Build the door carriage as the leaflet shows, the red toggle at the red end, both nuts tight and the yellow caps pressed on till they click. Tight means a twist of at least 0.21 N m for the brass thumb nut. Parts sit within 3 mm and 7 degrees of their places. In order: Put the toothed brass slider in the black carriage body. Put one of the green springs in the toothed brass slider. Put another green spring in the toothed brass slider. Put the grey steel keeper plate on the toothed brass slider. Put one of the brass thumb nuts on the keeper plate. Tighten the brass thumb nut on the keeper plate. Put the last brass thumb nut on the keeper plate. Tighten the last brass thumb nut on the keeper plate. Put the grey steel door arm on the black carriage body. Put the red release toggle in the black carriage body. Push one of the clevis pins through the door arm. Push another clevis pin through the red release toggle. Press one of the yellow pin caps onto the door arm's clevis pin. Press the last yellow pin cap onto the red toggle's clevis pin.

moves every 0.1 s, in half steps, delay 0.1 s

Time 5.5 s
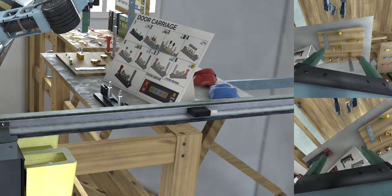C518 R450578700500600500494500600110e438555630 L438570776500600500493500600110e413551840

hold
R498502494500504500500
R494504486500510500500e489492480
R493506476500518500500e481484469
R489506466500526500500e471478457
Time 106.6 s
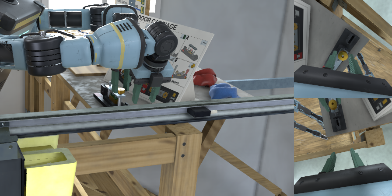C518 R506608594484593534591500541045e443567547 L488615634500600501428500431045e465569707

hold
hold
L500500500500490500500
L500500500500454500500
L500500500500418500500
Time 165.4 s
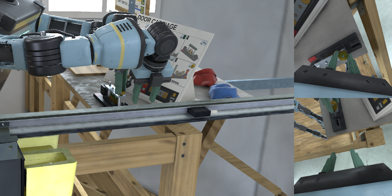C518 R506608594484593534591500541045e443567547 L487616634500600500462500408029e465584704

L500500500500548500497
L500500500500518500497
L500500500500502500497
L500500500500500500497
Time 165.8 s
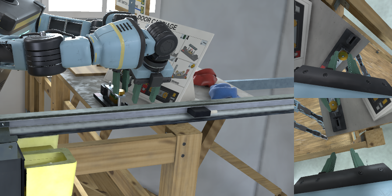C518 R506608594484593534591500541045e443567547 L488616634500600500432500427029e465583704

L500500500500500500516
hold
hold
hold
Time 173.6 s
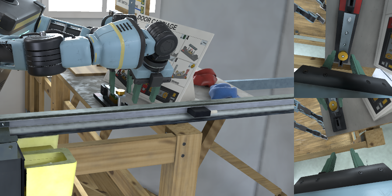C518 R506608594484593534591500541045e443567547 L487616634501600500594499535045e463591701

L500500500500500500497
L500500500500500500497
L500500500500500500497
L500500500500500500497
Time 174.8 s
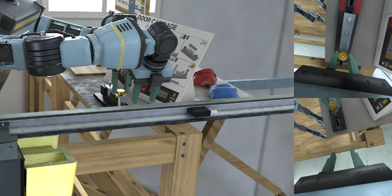C518 R506608594484593534591500541045e443567547 L487616634501600500594499535028e463591701

L500500500500500500497
L500500500500500500497
L500500500500500500497
L500500500500500500497
L500500500500500500497
L500500500500500500497
L500500500500500500497
L500500500500500500497
L500500500500500500497
L500500500500500500497
L500500500500500500497
L500500500500500500497
L500500500500500500497
L500500500500500500497
L500500500500506500497
L500500500500516500497
L500500500500522500500
L500500500500494500500
hold
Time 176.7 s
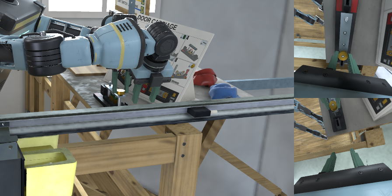C518 R506608594484593534591500541045e443567547 L487616634501600500596499526028e463591701

hold
L500500500500498500500
hold
L500500500500500500517
hold
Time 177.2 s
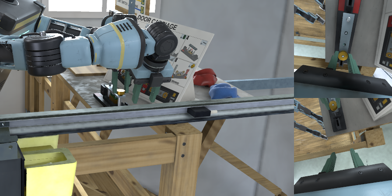C518 R506608594484593534591500541045e443567547 L487616634501600500594499533028e463591701

hold
hold
hold
hold
L500500500500500500460
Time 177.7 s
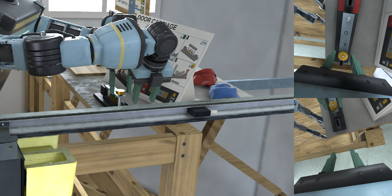C518 R506608594484593534591500541045e443567547 L487616634501600500595499533045e463591701

L500500500500500500460
L500500500500500500463
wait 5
L500500500500502500500
L500500500500504500500e502488505
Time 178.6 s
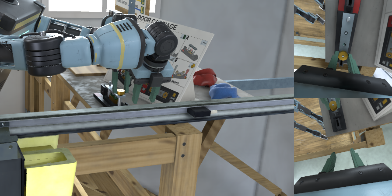C518 R506608594484593534591500541045e443567547 L487616634501600500595499533028e463591701

L500500500500506500500e504482508
L500500500500508500500e504484508
L500500500500508500500e504486508
L500500500500508500500e502488505
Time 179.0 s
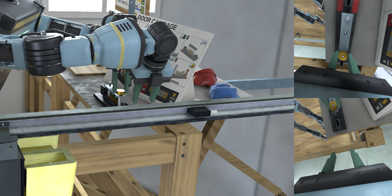C518 R506608594484593534591500541045e443567547 L487616634501600500596499529028e464587702

L500500500500506500500e502490505
L500500500500504500500
L500500500500504500500
hold
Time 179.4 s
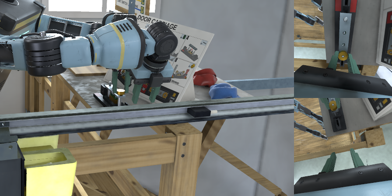C518 R506608594484593534591500541045e443567547 L487616634501600500597499526028e464586703

L500500500500504500500
Le501490503
hold
L500500500500504500500
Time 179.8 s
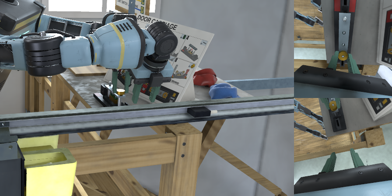C518 R506608594484593534591500541045e443567547 L487616634501600500597499524028e464585704

hold
L500500500500504500500
Le501490503
L500500500500504500500
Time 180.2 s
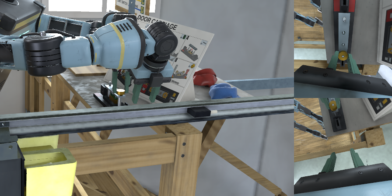C518 R506608594484593534591500541045e443567547 L487616634501600500597499523028e464585704

hold
L500500500500504500500
hold
L500500500500504500500e501490503
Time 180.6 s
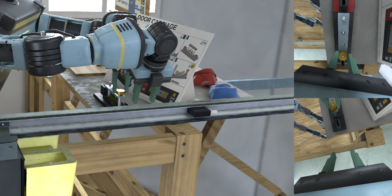C518 R506608594484593534591500541045e443567547 L487616634501600500598499521028e465584704

Le501488503
L500500500500504500500
hold
L500500500500504500500
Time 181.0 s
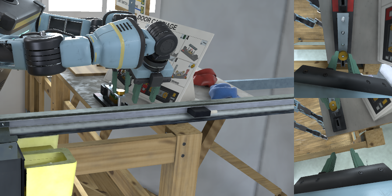C518 R506608594484593534591500541045e443567547 L487616634501600500598499520028e465582705

hold
L500500500500504500500e501490503
L500500500500504500500e502490501
L500500500500504500500e501492503
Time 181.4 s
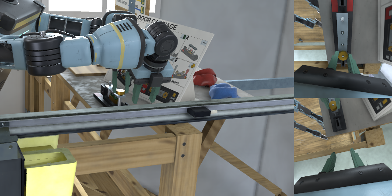C518 R506608594484593534591500541045e443567547 L487616634501600500598499518028e465581705

L500500500500504500500e501494503
L500500500500506500500e501494504
hold
L500500500500504500500
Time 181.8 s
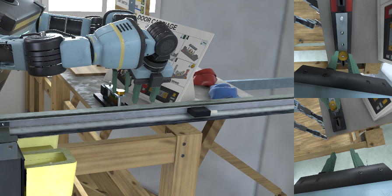C518 R506608594484593534591500541045e443567547 L487616634501600499599499516028e465580705

L500500500500504500500
R500500500 L500500500500500500500
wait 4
L500500500500500500500
L500500500500502500500e501490504
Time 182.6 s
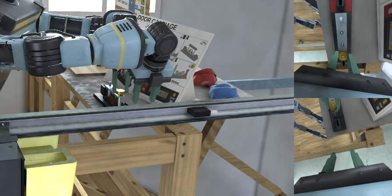C518 R506608594484593534591500541045e443567547 L487616634501600499599499515028e465580705

Le501488504
hold
hold
hold
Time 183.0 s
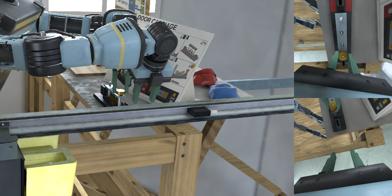C518 R506608594484593534591500541045e443567547 L487616634501600499599499515028e465578706

hold
L500500500500502500500
L500500500500504500500e500492500
Le500490500
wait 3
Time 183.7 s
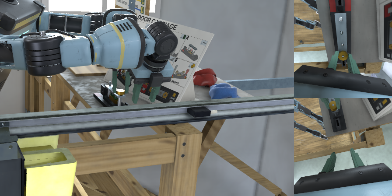C518 R506608594484593534591500541045e443567547 L487616634501600499599499514028e465577706

hold
hold
L500500500500504500500
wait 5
L500500500500502500516
